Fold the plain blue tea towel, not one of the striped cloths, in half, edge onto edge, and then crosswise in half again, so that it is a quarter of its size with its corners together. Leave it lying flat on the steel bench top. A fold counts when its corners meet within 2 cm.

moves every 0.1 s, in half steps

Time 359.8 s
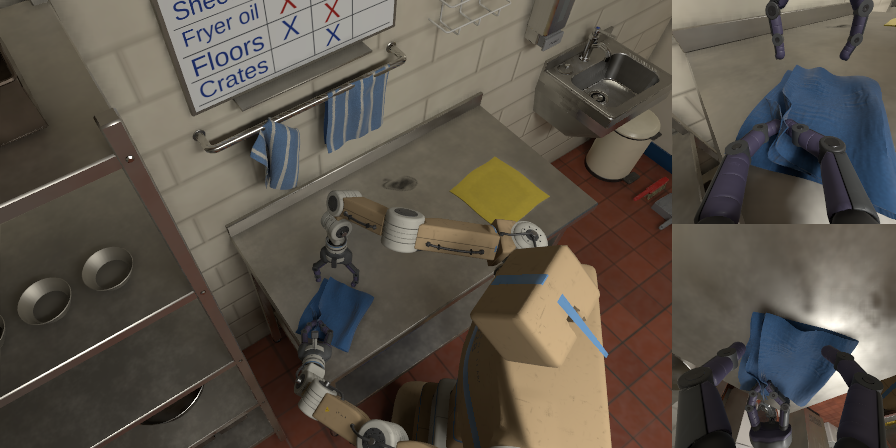C555 R485841433496598480599500483090t500447646i500553647e528751418 L472851402504543590600500496000t500506647i500491649e512795309

R523498492500504500500 L534500494
R521498491500504500500 L533500492500504500500
R517498493 L529500493
R514500496500502500500 L524500493
R509500496 L518500495
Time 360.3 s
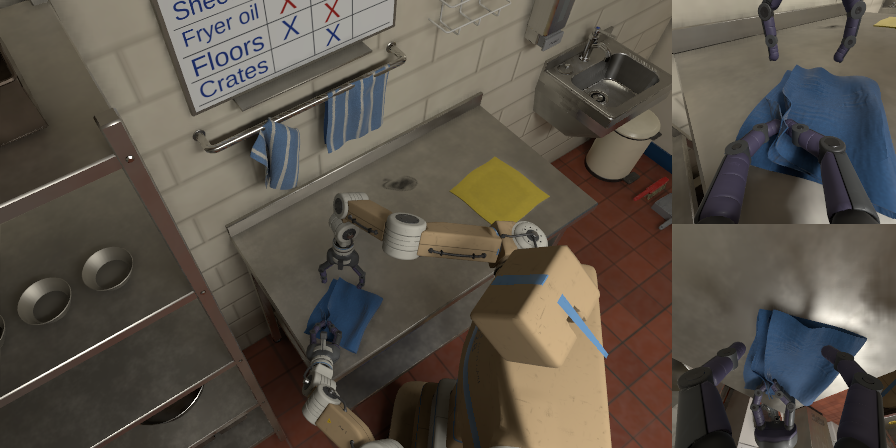C555 R489842432495598480598501480090t500447646i500553647e528750412 L478851402505543590600500494000t500506647i500491649e511801300

L514500496
L508500497498502501500
L505500497
hold
hold
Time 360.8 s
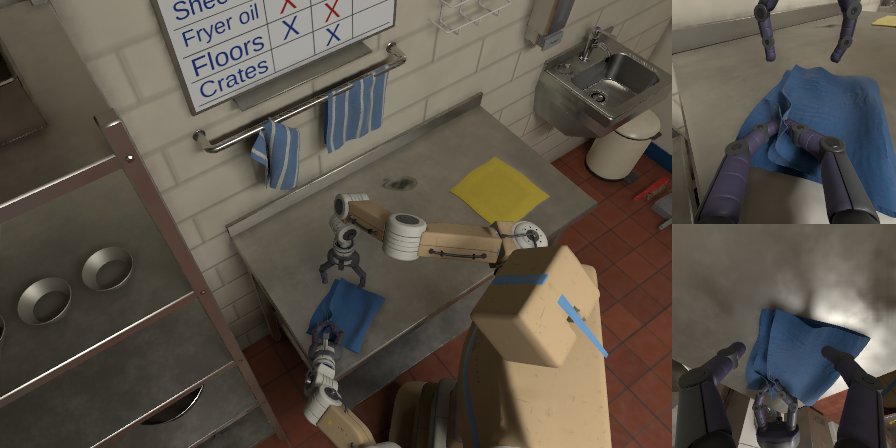C555 R490842432495598480598500480090t500447646i500553647e528750412 L479851402506543590600501493000t500506647i500491649e511801299

R511498498499502498500t500507500i500494500
R518498495497506499500t500513500i500488500
R526498492494508502500i500488500
R531498489492510503500t500507500i500489500e503486501
R537498487491512501500t500503500i500495500e505478504
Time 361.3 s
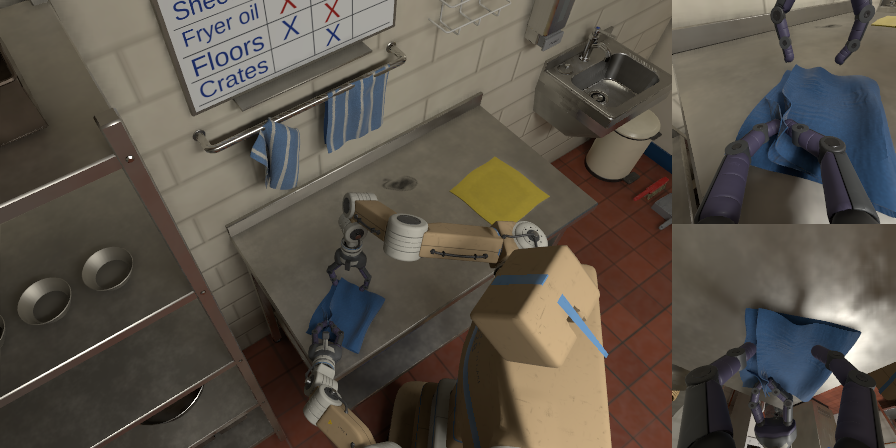C555 R495842430493597476596500473063t500459646i500539647e529748411 L479851402506543590600501493000t500506647i500491649e511801299

R542500487491514501500t500503500i500496500e506480501
R542502487492514503500t500499500i500499500
R538502489492512503500t500505499i500490499
R532502491494510502500t500503500i500498500
R526504492494510502500t500507499i500492499e501494509
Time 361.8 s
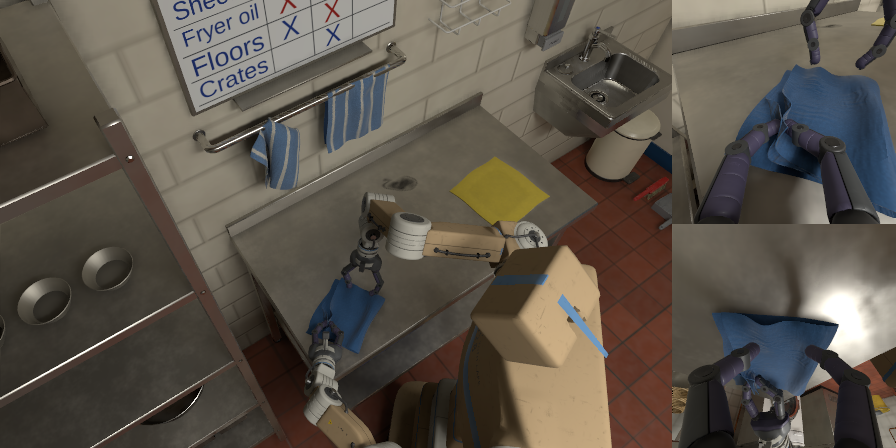C555 R504843427488595470593500462053t500464646i500533646e530744409 L479851402506543590600501493000t500506647i500491649e511801299

R522506493t500500501i500503500e502492513
R517506496497504499500e500496514
R511508498e498504511
R505512497t500499500
R501512497
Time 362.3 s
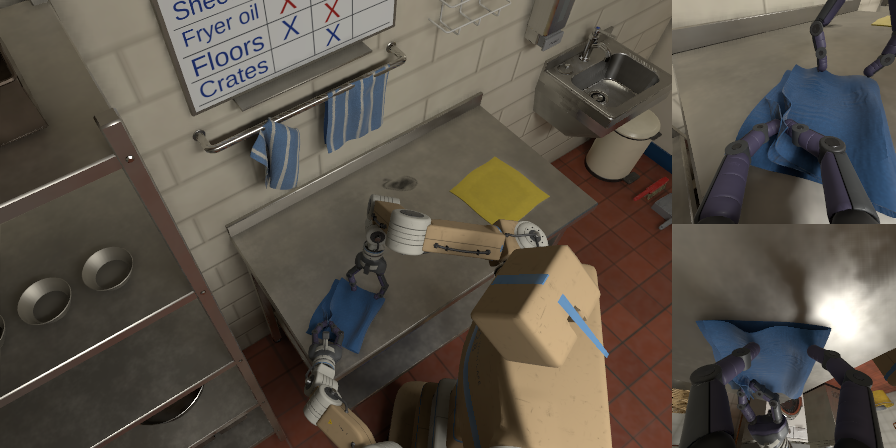C555 R507846426487594469591499460056t500463646i500535646e530744411 L479851402506543590600501493000t500506647i500491649e511801299

R500512500
R498512501
R498512501
R498510501
R500508500
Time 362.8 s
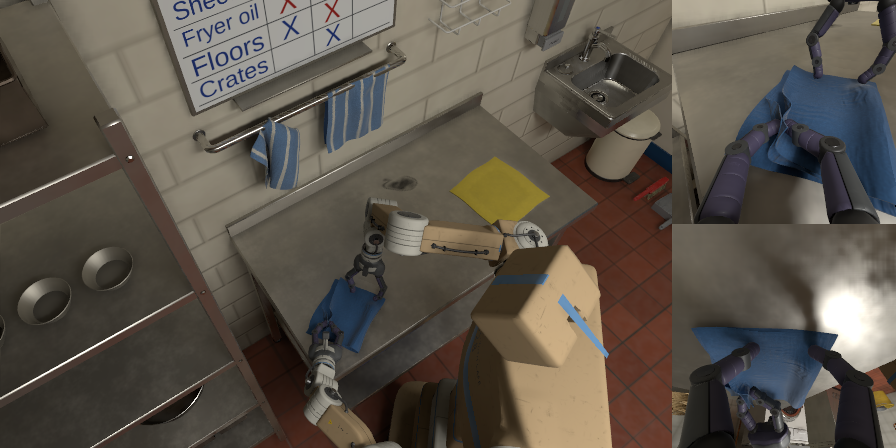C555 R506850427487594468592499460057t500463646i500536646e529746413 L479851401506543590600501493000t500506647i500491649e511801299

R502506499i500500501
R502506499
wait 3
Ri500499502
hold
hold
Ri500498501
hold
L503498498
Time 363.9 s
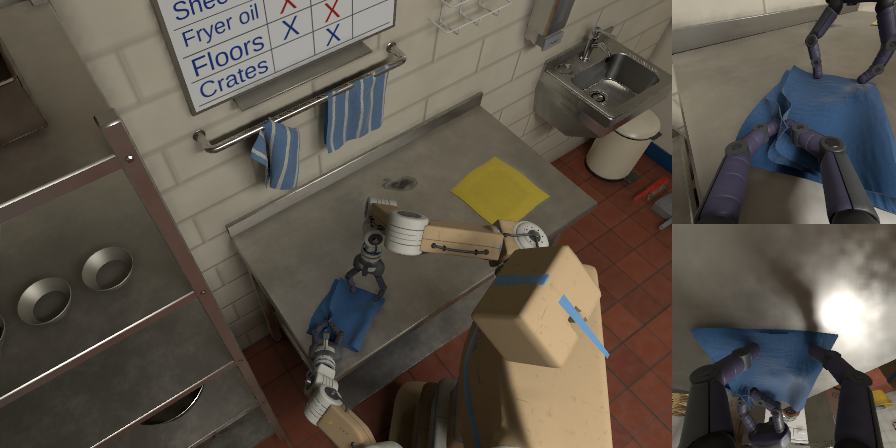C555 R506850427488594468591498460057t500464646i500536647e529747413 L479851401506543590600501493000t500506647i500491649e511801300

L501494497499500498500
L498488497
L495484496500502500500
L489484495500504500500
L484488494500506500500
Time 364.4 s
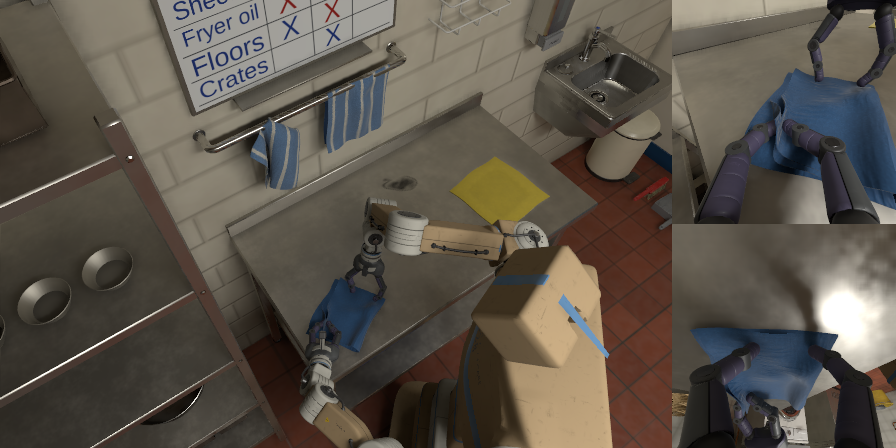C555 R506850427488594468591498460057t500464646i500536647e529747413 L477849401508543590600500491000t500506647i500491649e510798301

L481494493
Ri500498501 L482498495500504500500e513466559
L481496493e519474557
L484492494499502503500
L491496494
